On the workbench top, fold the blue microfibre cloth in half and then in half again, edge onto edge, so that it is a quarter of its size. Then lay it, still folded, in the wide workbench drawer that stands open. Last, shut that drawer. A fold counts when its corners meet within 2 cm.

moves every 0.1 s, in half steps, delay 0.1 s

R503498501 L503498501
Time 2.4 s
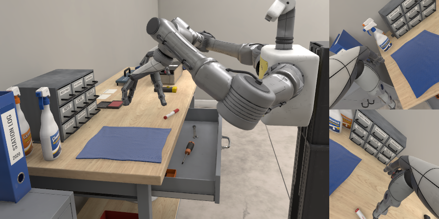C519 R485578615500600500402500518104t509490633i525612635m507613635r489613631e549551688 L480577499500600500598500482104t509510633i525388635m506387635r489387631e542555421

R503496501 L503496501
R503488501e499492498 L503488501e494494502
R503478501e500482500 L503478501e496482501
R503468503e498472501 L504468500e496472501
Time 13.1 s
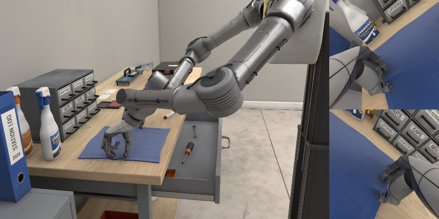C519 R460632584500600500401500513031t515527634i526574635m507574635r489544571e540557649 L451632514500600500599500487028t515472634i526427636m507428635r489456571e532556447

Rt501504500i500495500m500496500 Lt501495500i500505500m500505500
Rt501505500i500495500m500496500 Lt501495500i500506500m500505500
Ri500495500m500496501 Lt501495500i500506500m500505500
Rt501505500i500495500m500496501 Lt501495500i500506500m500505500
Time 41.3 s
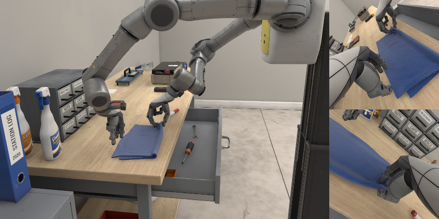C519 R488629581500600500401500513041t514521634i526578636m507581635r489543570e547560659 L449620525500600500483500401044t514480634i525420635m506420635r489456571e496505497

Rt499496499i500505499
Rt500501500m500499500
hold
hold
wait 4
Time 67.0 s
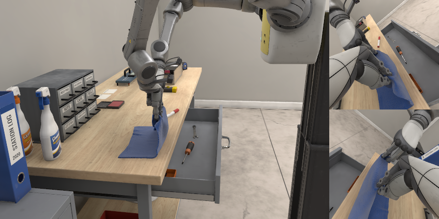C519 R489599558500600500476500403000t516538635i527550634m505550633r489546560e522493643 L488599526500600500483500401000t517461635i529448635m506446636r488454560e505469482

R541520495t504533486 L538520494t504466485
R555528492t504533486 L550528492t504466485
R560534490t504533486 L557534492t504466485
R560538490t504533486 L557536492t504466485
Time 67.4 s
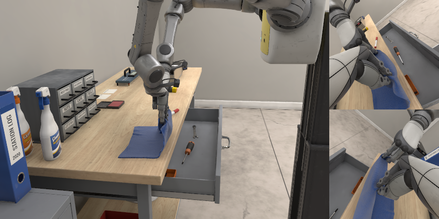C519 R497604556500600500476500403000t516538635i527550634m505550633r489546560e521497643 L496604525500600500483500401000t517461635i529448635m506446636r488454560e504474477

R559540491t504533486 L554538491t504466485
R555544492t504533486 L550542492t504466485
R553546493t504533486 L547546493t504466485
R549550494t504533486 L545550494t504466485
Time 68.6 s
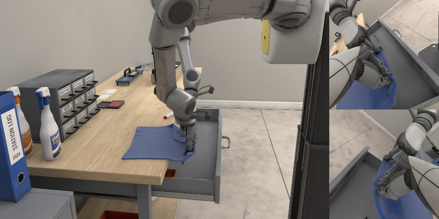C519 R523630552500600500476500403000t516538635i527550634m505550633r489546560e522521639 L519630521500600500483500401000t517461635i529448635m506446636r488454560e505502463

R503498501t504533486 Lt504466485
Rt504533486 Lt504466485
Rt504532486 Lt504466485
Rt503526489i496494497m501497497r500500501 Lt504466485
Rt500506496i499509501m502512501r500498505 Lt504466485
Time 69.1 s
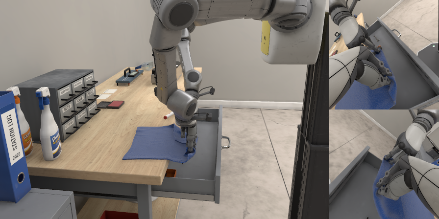C519 R523630552500600500476500403000t516538635i527551635m505550633r489546560e522520639 L519630521500600500483500401000t517461635i529448635m506446636r488454560e505502463

Rt498487499i501526502m502524502r500500507 Lt504466485
Rt497480500i501527501m501528503r500498509 Lt504466485
Rt496478501i498522499m500522502 Lt504466485
Rt498490500i498510499m500510501r500498504 Lt504466485
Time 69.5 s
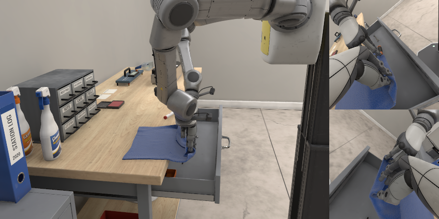C519 R523630552500600500476500403039t514523634i527578636m507579635r489544570e522520639 L519630521500600500483500401000t517461635i529448635m506446636r488454560e505502463

Ri498502499m500502500 Lt504466485
Rt500501500 Lt504466485
Ri500499500 Lt504466485
Lt504466485
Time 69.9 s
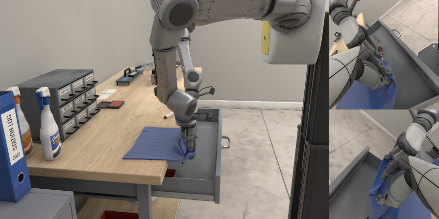C519 R523630552500600500476500403044t514521634i525581635m507581635r489543571e522520639 L519630521500600500483500401000t517461635i529448635m506446636r488454560e505502463

Lt504466485
Lt504466485
Lt504466485
Lt504466485
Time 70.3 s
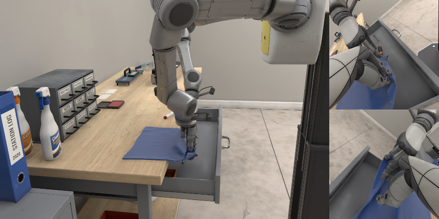C519 R523630552500600500476500403044t514521634i525580635m507581635r489543571e522520639 L519630521500600500483500401000t517461635i529448635m506446636r488454560e505502463

R503490503 Lt504466485
R503476507 Lt504466485
R500460513500502500500 Lt504466485
R498448518500506500500 Lt504466485
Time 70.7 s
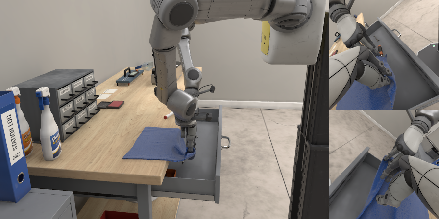C519 R523626553500600500476500403043t514521634i525580635m507581635r489543571e521516640 L519630521500600500483500401000t517461635i529448635m506446636r488454560e505502463

R486444526500514500500 Lt504466485
R470446535500526500500 Lt504466485
R460460536500534500500 Lt504466485
R458476535500536500500e505474519 Lt504466485
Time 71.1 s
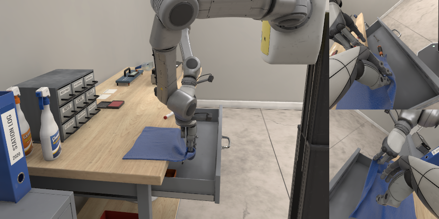C519 R517615559500600500460500409043t514521634i525580635m507581635r489543571e522506646 L519630521500600500483500401000t517461635i529448635m506446636r488454560e505502463

R455486534500538500500 Lt504466485
R455490534500538500500 Lt504466485
R456492531501536502500 Lt504466485
R458494531501536502500 Lt504466485
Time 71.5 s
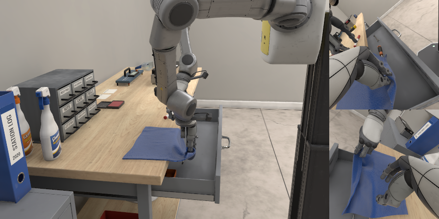C519 R507613566500600500437500423043t514521634i525580635m507581635r489543571e523503650 L519630521500600500483500401000t517461635i529448635m506446636r488454560e505502463

R458498531501538502500e500498506 Lt504466485
R459502528501536502500e500502500 Lt504466485
R460504525501536502500e497504497 Lt504466485
R460506524500536500500e495504493 Lt504466485
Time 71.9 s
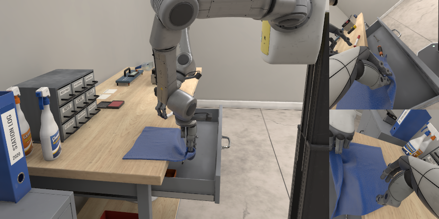C519 R497614572500600500416500445043t514521634i525580635m507581635r489543571e524503650 L519630521500600500483500401000t517461635i529448635m506446636r488454560e505502463

R462508523500538500500 Lt504466485
R463512522501538502500 Lt504466485
R465514521501536502500 Lt504466485
R465514520501536502500e493520481 Lt504466485
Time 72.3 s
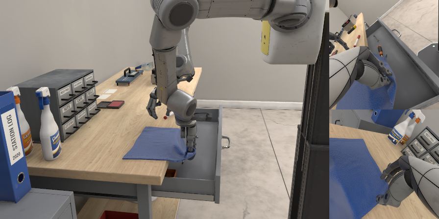C519 R489616576501600500406500467043t514521634i525580635m507581635r489543571e523506649 L519630521500600500483500401000t517461635i529448635m506446636r488454560e505502463

R463514520501536502500e494516479 Lt504466485
R463516520501536502500e494516479 Lt504466485
R462514518501536502500 Lt504466485
R466518519500536500500 Lt504466485
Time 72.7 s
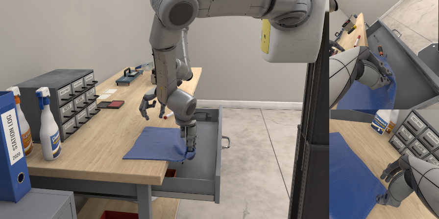C519 R480620580500600499400500496043t514521634i525580635m507581635r489543571e522509645 L519630521500600500483500401000t517461635i529448635m506446636r488454560e505502463

R468512518501532502500 Lt504466485
R476510515501528502500 Lt504466485
R481508511501520502500 Lt504466485
R488504509500514500500 Lt504466485
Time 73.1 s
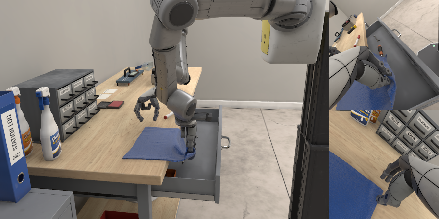C519 R475623583500600499401500513043t514521634i525580635m507581635r489543571e522513643 L519630521500600500483500401000t517461635i529448635m506446636r488454560e505501463

R493502505500508500500e497502486 Lt504466485
Re497500491 Lt504466485
Lt504466485
Lt504466485
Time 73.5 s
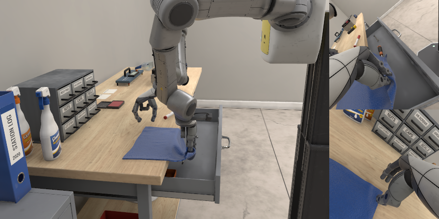C519 R473624583500600499401500517043t514521634i525580635m507581635r489543571e521513641 L519631521500600500483500401000t517461635i529448635m506446636r488454560e505502463

L503496503t504466485
Lt504466485
Lt504466485
Lt504466485
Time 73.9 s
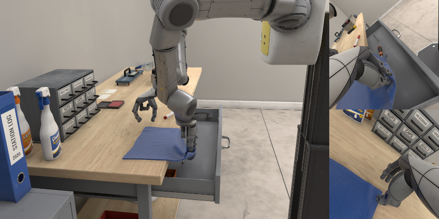C519 R473623583500600499401500517043t514521634i525580635m507581635r489543571e521513641 L519630521500600500483500401000t517461635i529448635m506446636r488454560e505502463

Lt504466485
Lt504466485
Lt504466485
Lt504466485
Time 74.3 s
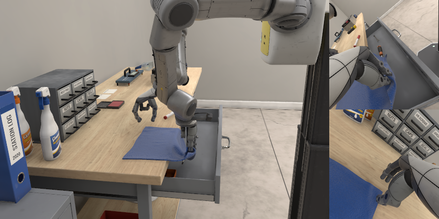C519 R473623583500600499401500517043t514521634i525580635m507581635r489543571e521513641 L519630521500600500483500401000t517461635i529448635m506446636r488454560e505502463

Lt504466485
Lt504466485
R505500496 Lt504466485
R510502481 Lt504466485
